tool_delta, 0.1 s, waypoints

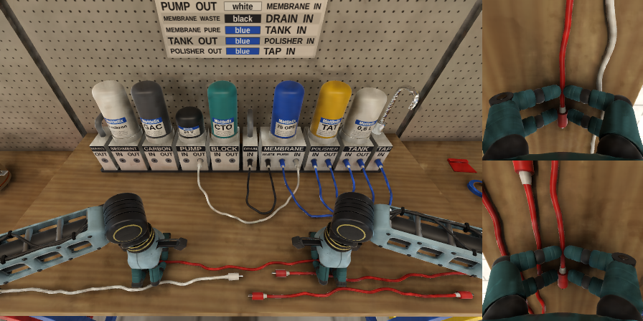R 200 577 214, 0 100 0, 2 0 100, 2, tips 19 -8 108, 19 9 108, -19 13 108, -19 -13 108. L -207 577 211, 0 100 0, 0 0 -100, 2, tips 19 8 109, 19 -10 109, -19 -14 108, -19 13 108. Base. Head 0 45. Camera 569, 0 71 71, 100 0 0

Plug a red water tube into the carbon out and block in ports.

R500500504500500500499t500502499i500496498m500497499r500504499 L500499501500500500499t500497498i500505497m500503499r500496498 B500500500 E500499
